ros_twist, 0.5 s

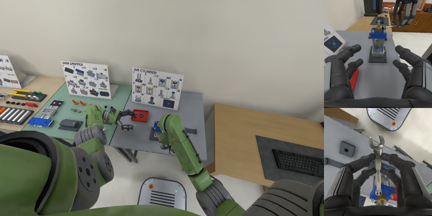R 344 12 157, 0 0 -100, -46 89 0, 8, tips 18 -11 146, 18 12 146, -18 12 146, -18 -11 145. L 461 259 160, 0 -97 -26, -100 0 0, 72, tips 18 44 147, 18 -44 147, -18 -43 147, -18 44 146. Base. Camera 106 13 846, 58 8 -81, 14 -99 0

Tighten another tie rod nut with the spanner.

right_twist: {linear: {x: 0.002, y: 0.000, z: 0.005}, angular: {x: 0.00, y: 0.00, z: 0.00}}
right_gripper: {position: 0.000}
right_thumb: {thumb_x: 0.000, thumb_y: 0.000, thumb_z: 0.000}
right_index: {index_x: 0.000, index_y: 0.000, index_z: 0.000}
right_middle: {middle_x: 0.000, middle_y: 0.000, middle_z: 0.000}
right_ring: {ring_x: 0.000, ring_y: 0.000, ring_z: 0.000}
left_twist: {linear: {x: 0.000, y: 0.000, z: 0.000}, angular: {x: 0.00, y: 0.00, z: 0.00}}
left_gripper: {position: 0.072}
left_thumb: {thumb_x: 0.000, thumb_y: 0.000, thumb_z: 0.000}
left_index: {index_x: 0.000, index_y: 0.000, index_z: 0.000}
left_middle: {middle_x: 0.000, middle_y: 0.000, middle_z: 0.000}
left_ring: {ring_x: 0.000, ring_y: 0.000, ring_z: 0.000}
cmd_vel: {linear: {x: 0.000, y: 0.000}, angular: {z: 0.000}}
